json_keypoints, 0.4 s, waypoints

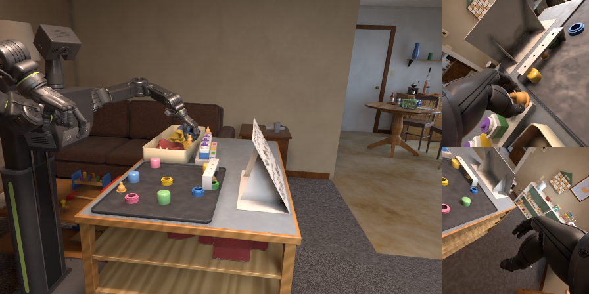R 384 -473 333, 0 0 -100, 96 29 0, 56, tips 13 5 105, 20 74 105, 5 74 105, -9 34 55, -18 33 50. L 540 274 142, 0 -1 -100, -98 21 0, 20, tips 12 -23 104, 20 -56 105, 5 -55 104, -9 -35 47, -18 -35 43. Base. Camera 839 -1154 521, -10 96 -27, 99 11 4
{"right": {"points": [383.7, -472.5, 452.9, 347.2, -483.9, 333.0, 420.0, -461.5, 332.9], "thumb": [12.9, 4.8, 104.7], "index": [20.3, 73.5, 105.4], "middle": [5.1, 73.8, 105.2], "ring": [-8.6, 33.6, 55.1], "little": [-17.9, 32.8, 49.8]}, "left": {"points": [540.5, 274.7, 262.3, 520.8, 277.9, 142.3, 560.0, 269.5, 142.3], "thumb": [11.6, -23.0, 104.1], "index": [19.6, -56.2, 105.0], "middle": [4.8, -55.2, 104.4], "ring": [-8.7, -35.2, 47.2], "little": [-18.3, -35.1, 42.9]}, "base": [0.0, 0.0, 0.000]}

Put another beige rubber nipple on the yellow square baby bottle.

{"right": {"points": [383.8, -472.1, 453.0, 347.2, -483.6, 333.0, 420.2, -461.2, 332.9], "thumb": [13.0, 4.8, 104.7], "index": [20.3, 73.5, 105.3], "ring": [-8.7, 33.8, 55.2], "little": [-17.5, 33.0, 49.7]}, "left": {"points": [573.8, 434.3, 292.1, 561.4, 436.6, 172.1, 586.3, 431.3, 172.1], "thumb": [12.6, -35.8, 100.0], "index": [18.6, -48.3, 102.9], "middle": [5.3, -49.4, 102.4], "ring": [-8.8, -35.3, 46.9], "little": [-18.0, -35.1, 43.0]}, "base": [0.0, -0.1, 0.000]}
